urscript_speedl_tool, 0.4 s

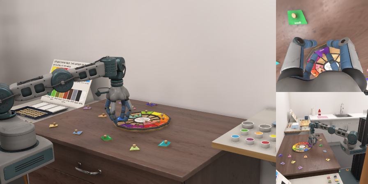R -118 593 1857, 0 100 0, 40 0 92, 49, tips 0 -34 157, 33 0 157, 0 34 158, -34 0 157. Base. Camera 1508, -1 25 97, 100 5 0

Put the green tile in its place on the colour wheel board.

speedl(in_tool([0.016, -0.227, 0.005, 0.00, -0.01, -0.09]), a=5)
rq_move(175)
set_thumb([0.000, 0.000, 0.000])
set_index([0.000, 0.000, 0.000])
set_middle([0.000, 0.000, 0.000])
set_ring([0.000, 0.000, 0.000])
set_base([0.000, 0.000, 0.000])
